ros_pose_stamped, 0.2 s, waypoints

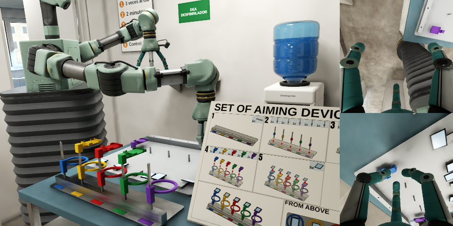R 619 -442 87, 2 1 -100, -98 18 -2, 29, tips 0 -23 147, 19 11 147, -19 11 146. L 449 64 307, 0 0 -100, 0 -100 0, 142, tips 0 82 147, 71 -41 147, -71 -41 147. Base. Camera 455 -1375 407, 4 98 -21, 100 -6 -6
right_pose: {position: {x: 0.6188, y: -0.4418, z: 0.0866}, orientation: {x: -0.642, y: 0.767, z: -0.004, w: 0.013}}
right_gripper: {position: 0.0288}
right_thumb: {thumb_x: 0.0000, thumb_y: -0.0227, thumb_z: 0.1466}
right_index: {index_x: 0.0194, index_y: 0.0112, index_z: 0.1466}
right_middle: {middle_x: -0.0192, middle_y: 0.0111, middle_z: 0.1463}
left_pose: {position: {x: 0.4490, y: 0.0641, z: 0.3068}, orientation: {x: -1.000, y: 0.000, z: 0.001, w: 0.001}}
left_gripper: {position: 0.1421}
left_thumb: {thumb_x: 0.0000, thumb_y: 0.0820, thumb_z: 0.1466}
left_index: {index_x: 0.0711, index_y: -0.0410, index_z: 0.1465}
left_middle: {middle_x: -0.0711, middle_y: -0.0410, middle_z: 0.1465}
base: {forward: 0.0000, left: 0.0000, turn_left: 0.000}

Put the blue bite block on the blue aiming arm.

right_pose: {position: {x: 0.6279, y: -0.4349, z: 0.0735}, orientation: {x: -0.640, y: 0.768, z: -0.006, w: 0.015}}
right_gripper: {position: 0.0290}
right_thumb: {thumb_x: 0.0000, thumb_y: -0.0229, thumb_z: 0.1461}
right_index: {index_x: 0.0197, index_y: 0.0114, index_z: 0.1467}
right_middle: {middle_x: -0.0195, middle_y: 0.0113, middle_z: 0.1464}
left_pose: {position: {x: 0.4488, y: 0.0639, z: 0.3068}, orientation: {x: -1.000, y: 0.000, z: 0.001, w: 0.001}}
